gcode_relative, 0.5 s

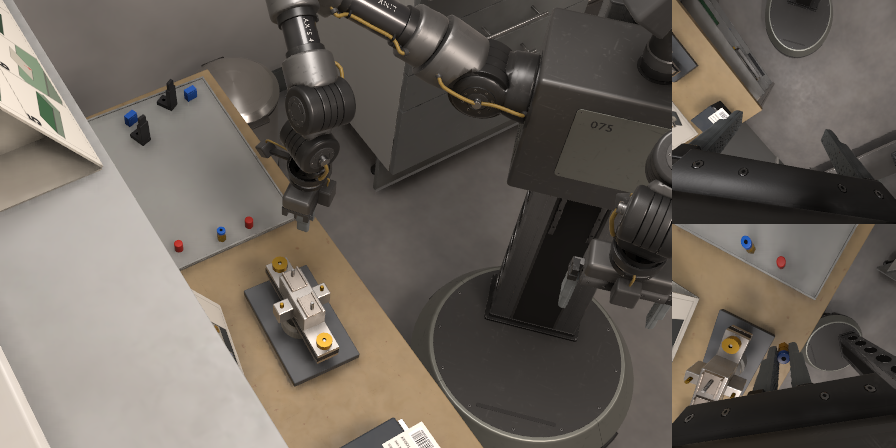R 282 -497 121, 0 0 -100, -100 10 0, 15. L 457 -21 342, 0 0 -100, 0 100 0, 110. Base. Camera 1225 -267 1502, -56 -11 -82, -25 97 5

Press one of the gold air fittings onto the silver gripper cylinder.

T1 G91 G1 X75.8 Y52.5 Z25.4 A0.3 B0.0 C34.2 S7.2
